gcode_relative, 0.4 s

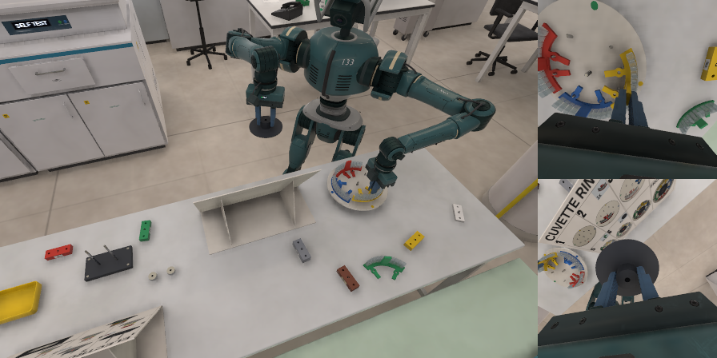R 516 -60 366, -1 0 -100, 35 -93 0, 34. L 377 330 114, 0 0 -100, 64 77 0, 7. Base. Camera 1149 330 937, -56 -33 -76, -52 86 1

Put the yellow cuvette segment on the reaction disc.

T1 G91 G1 X0.0 Y0.0 Z0.0 A0.0 B0.0 C0.0 S0.0
T2 G91 G1 X1.5 Y5.7 Z-4.8 A0.0 B0.0 C0.0 S0.0
